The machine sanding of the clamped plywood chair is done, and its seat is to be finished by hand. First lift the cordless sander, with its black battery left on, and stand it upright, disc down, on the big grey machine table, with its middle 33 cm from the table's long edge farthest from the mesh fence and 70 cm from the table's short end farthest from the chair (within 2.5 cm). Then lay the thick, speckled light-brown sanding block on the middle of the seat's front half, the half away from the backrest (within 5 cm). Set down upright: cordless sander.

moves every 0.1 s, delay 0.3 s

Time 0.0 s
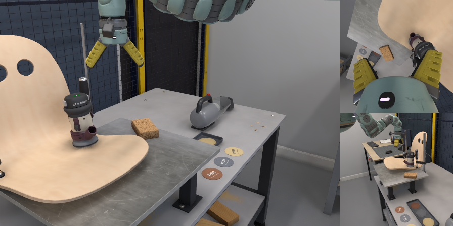C522 R464548453500600501402500481087e499501433

hold
R496499501500504500500
R489497504499510500500
R483495506499515500500
R481493507498517501500
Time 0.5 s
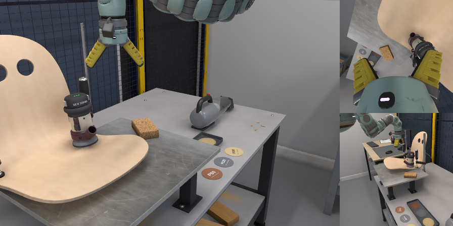C522 R464548453500600501402500483087e499501433

R480493507498518501500e488491525
R480494507498518501500e488491527
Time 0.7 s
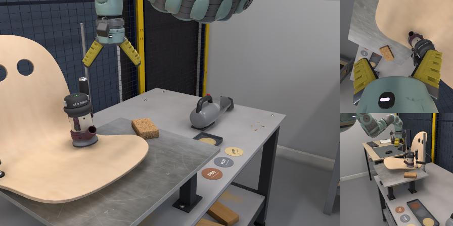C522 R460546455500600500400500496087e497501437

R480494507498518500500
R481495507498518500500
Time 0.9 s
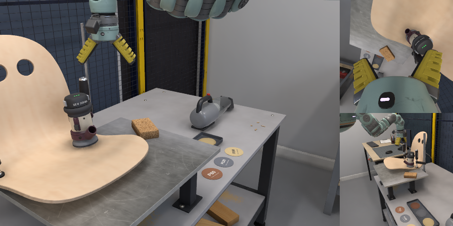C522 R457546456500600499400500505087e494499441

R480494508498519500500
R480495507498518500500
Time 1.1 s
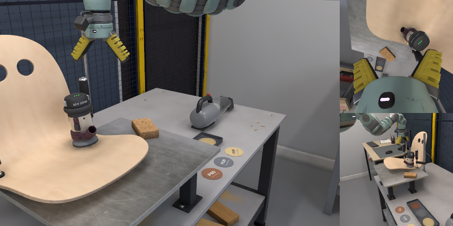C522 R453545457500600498402500517087e491498447

R480494507498518500500e485488526
R481495507498518499500e484485525
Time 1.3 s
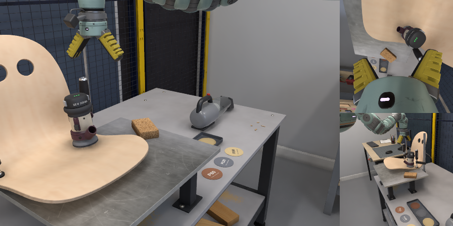C522 R447543459499600497406501534087e488497452

R480494508498519500500e485481524
R479494507498519500500e483478520
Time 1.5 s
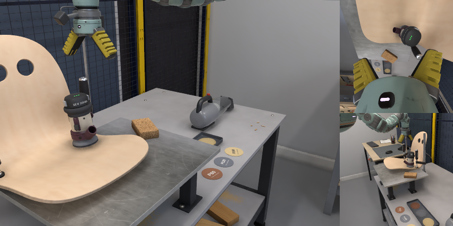C522 R444542460500600496409501542087e485495458

R481495507498518499500e482476515
R483495506498516499500e483477509
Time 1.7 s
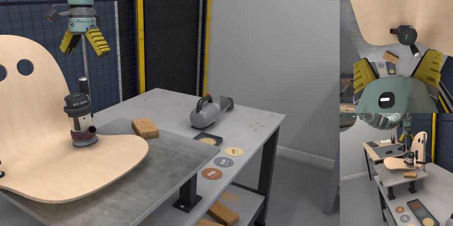C522 R440541462499600495417503556087e481491463

R487496504499511500500e488485503
R494498501499505501500e497494501
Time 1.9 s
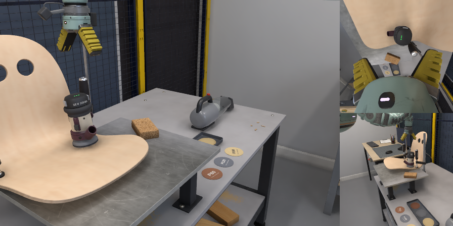C522 R436540464500600493425504566087e477486466

Re500499501
hold
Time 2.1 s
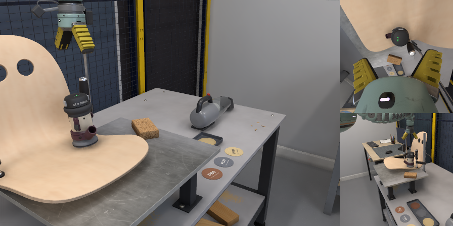C522 R434539465499600493430505571087e475482467

hold
hold
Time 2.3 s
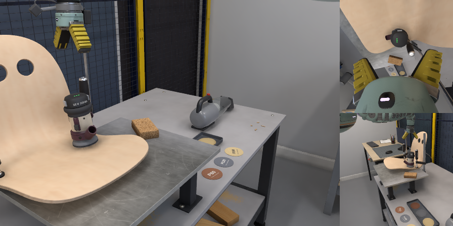C522 R433539464498600492430505571087e475481467

R500504501e500505500
R500511500e499513500
R500520500e500520499
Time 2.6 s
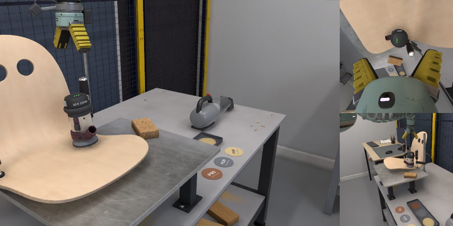C522 R433539464498600492430504571087e475482467

R500526500e499523500
R500526500e499522500
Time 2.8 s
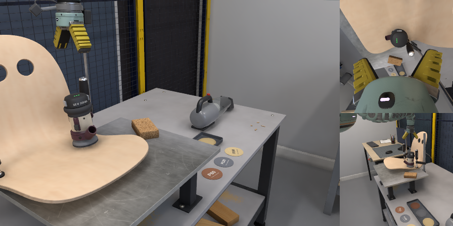C522 R433540464498600492430504571087e475484467

R501522499e500520500
R500518500e500518500
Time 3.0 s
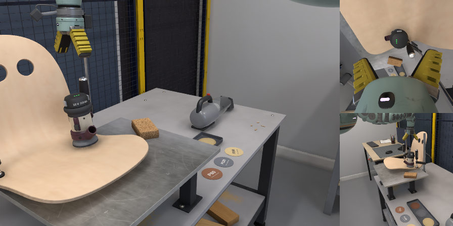C522 R433545464498600492430505571087e475488467

R500517501e500518501
R500518500e500519500
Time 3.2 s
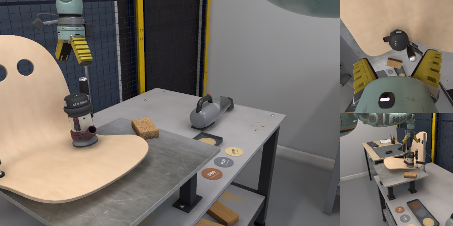C522 R433550464498600492430505571087e475493467

R500518499e500519500
R500520500e500521500
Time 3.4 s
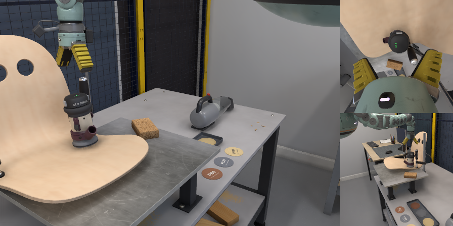C522 R433553464498600492430504571087e475496467

R500522500e500522500
R500522500e500522500
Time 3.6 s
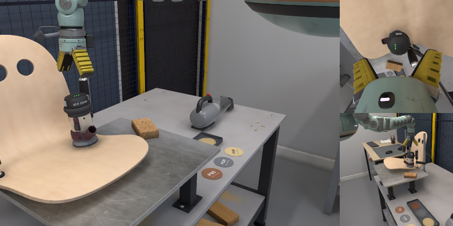C522 R433558464498600492430504571087e475500467

R500517500e501521500
R500510500e501514500
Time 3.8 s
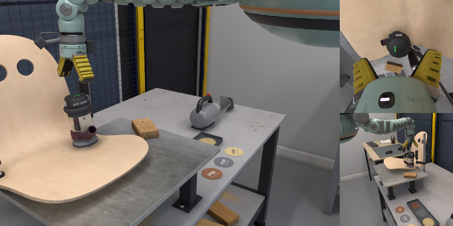C522 R433561464498600492430504571087e475505467

hold
hold
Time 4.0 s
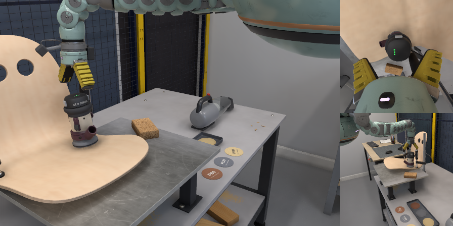C522 R433566464498600492430504571087e475509467

hold
hold
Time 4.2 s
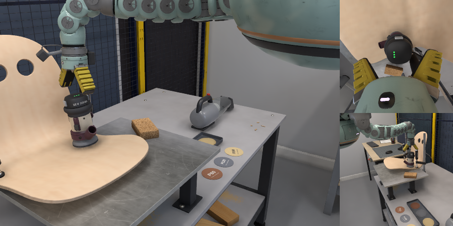C522 R433567464498600492430505571087e475510467

hold
hold
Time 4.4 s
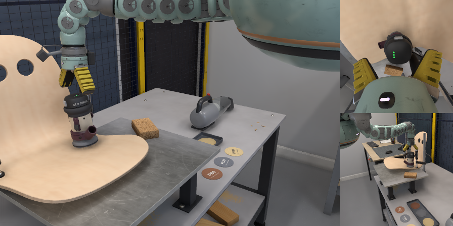C522 R433567464498600492430504571087e475510467

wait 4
R499506501500502501500
R497511501499503501500
R497515501499503501500
R497515500499502501500
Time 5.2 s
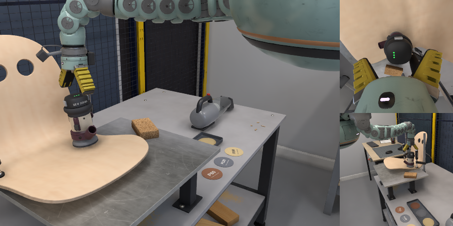C522 R433568464498600492431504572087e475511467

R499515500
R500513500
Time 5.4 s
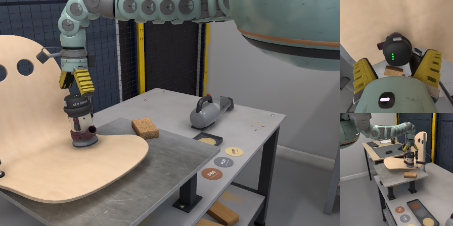C522 R432570465497600491432504573087e474512467

R500508500
hold
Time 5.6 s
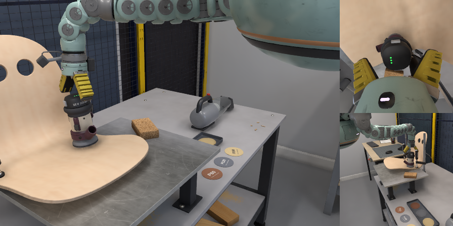C522 R432574465496599491433505574087e474513467

hold
R500500501500500501460
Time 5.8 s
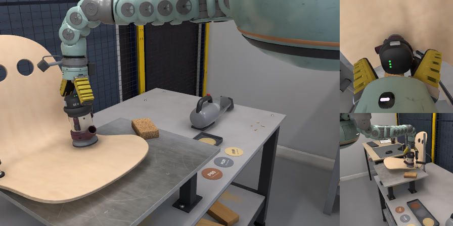C522 R432576465496599491433505574087e474514467

R500501501500500500460
R500501500500500500460
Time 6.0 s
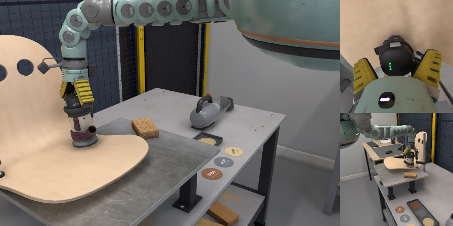C522 R432576465496599491433504574087e474514467

hold
R501500501500500500460
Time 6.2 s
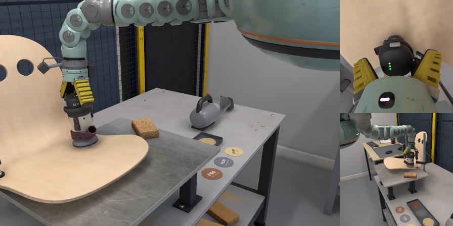C522 R432576465496599491433504574087e474514467

R500500500500500500460
R500500500500500500460
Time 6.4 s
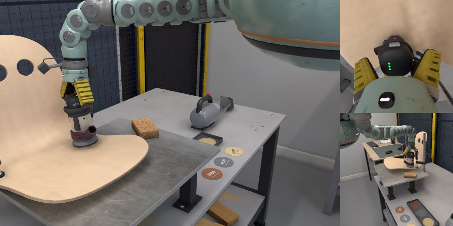C522 R432576465496599491433504574080e474514467

R499501501500500500460
R499501501501500501460
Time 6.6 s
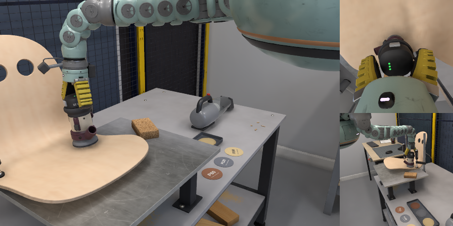C522 R432576465496599491433504574065e474514467

R498501501501500501460
R498501502501500502490
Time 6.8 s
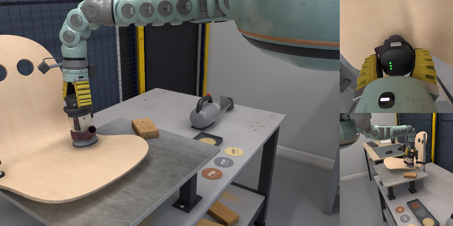C522 R432576464497599490433505574063e474514467

R498501501501500502490
R498501502502500502490
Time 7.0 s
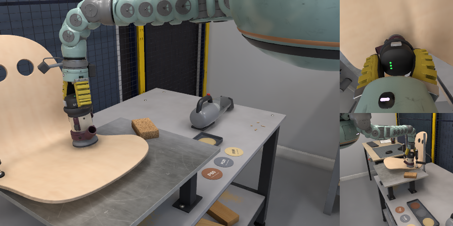C522 R432576464497599490433506574061e474514467

hold
hold
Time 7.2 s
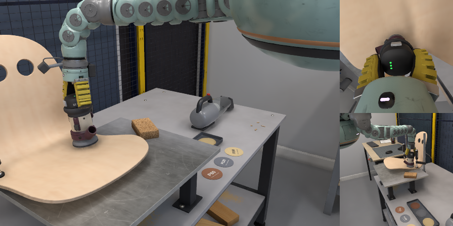C522 R433576464497599489433506574061e474514467

hold
hold
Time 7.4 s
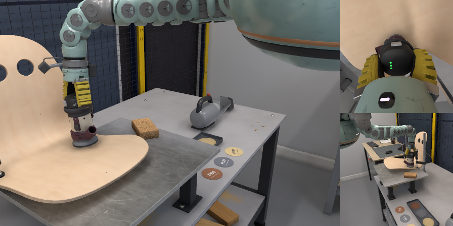C522 R433576464497599490433506574061e474514467

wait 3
R498499502
R498493502e501493500
R498483502e501484500
R496474501501500502500e500476499
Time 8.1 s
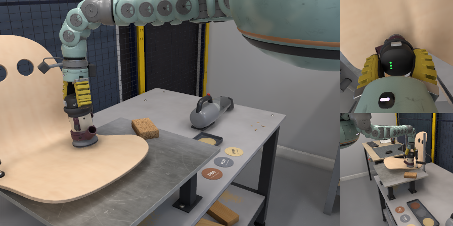C522 R433576464497599490433506574060e474514467

R498469500500500500490e499472500
R499467500500500500490e500472501
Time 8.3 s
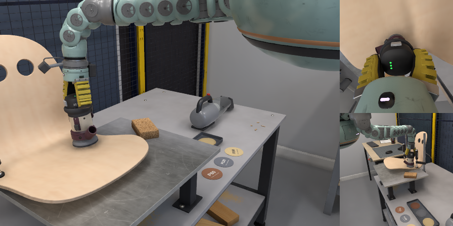C522 R433575465497600491433505574057e474511467

R499472500500500500490e500475501
R499481501e500482500
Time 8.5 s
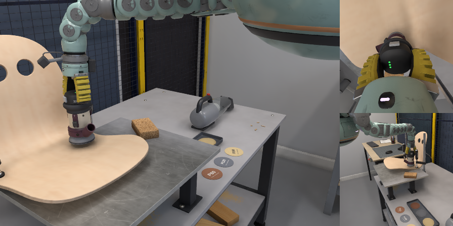C522 R432568465496600491433504574056e474506467

Re500493499
R499496500
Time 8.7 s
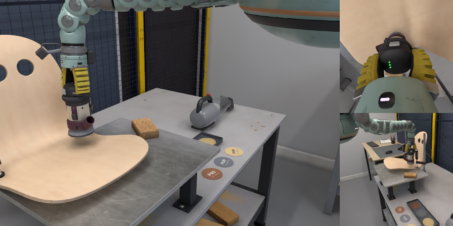C522 R432562465496600491433504574056e474501467

hold
hold
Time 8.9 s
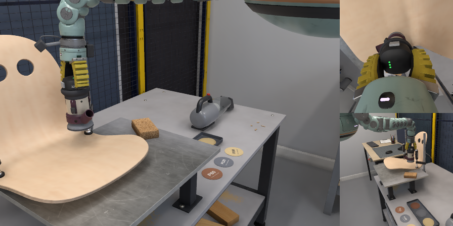C522 R432561465496600491433504574056e474499467

hold
hold
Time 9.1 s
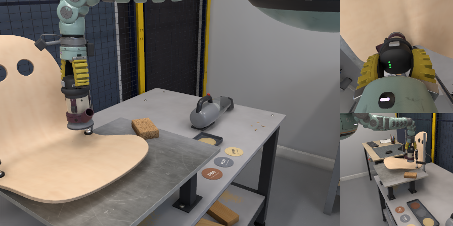C522 R432561465496600491433504574056e474499467

R501497501
R504497500e505502504
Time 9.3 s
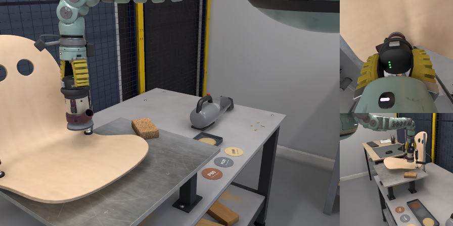C522 R432561465496600491433504574056e474499467

R508498500e509505505
R511497499e513507504
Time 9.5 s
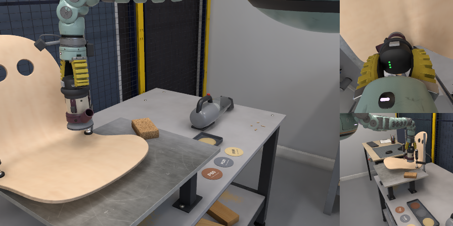C522 R432561465496600491433504574056e474499467

R515497499e518510502
R520498499e522511501
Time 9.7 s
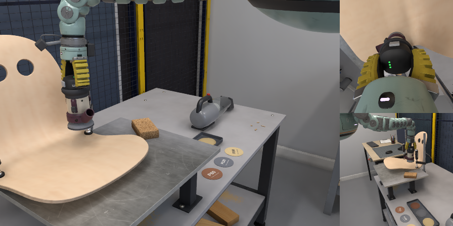C522 R434561464496600491433504574056e476501468

R524499500e526508502
R525498502499500500500e527506501
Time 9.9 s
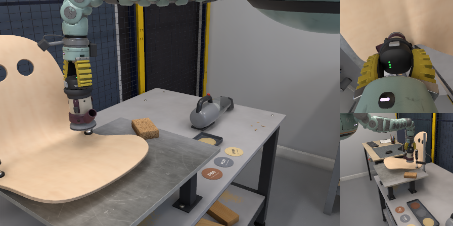C522 R436561464496600492433503574056e479503468

R517495502500499502500e520510490
R512495505500499501500e514515479
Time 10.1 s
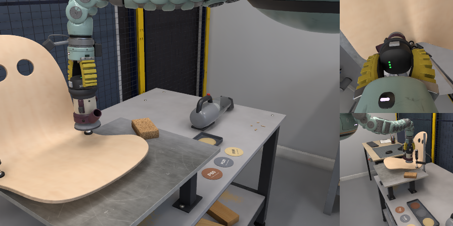C522 R442562464496600492433503574056e485505468

R511498505500500500500e508515476
R514501507e506512478
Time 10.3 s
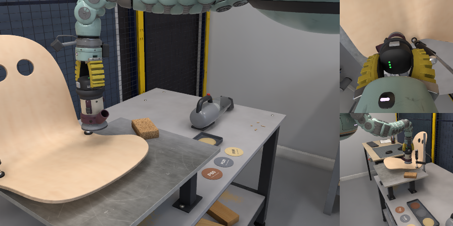C522 R446561465495599491432503574056e489507467

R512501505e505509481
R514500508e506507482
